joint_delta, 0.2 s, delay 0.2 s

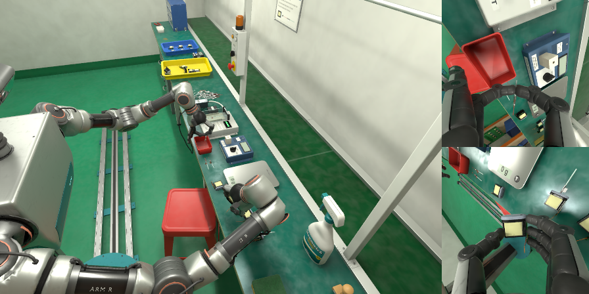R joints 60 12 -32 56 -111 102 -97, 651 -63 878, -15 53 -83, 53 -67 -52, 35, tips 0 -26 144, 23 26 146, 0 26 146, -23 26 146. L joints 41 40 -16 87 -129 96 -10, 652 358 852, 36 -15 -92, 85 -36 39, 0, tips 0 8 129, 23 -91 138, 0 -6 130, -23 -92 138. Torso joints 605. Base. Camera 461 -589 1639, 20 72 -67, 96 -27 0

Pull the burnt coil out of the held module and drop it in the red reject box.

R500500500499500500499485t500530487i500482494m500480493r500483495 L434536539474513453446500t500499500i500496496m500502499
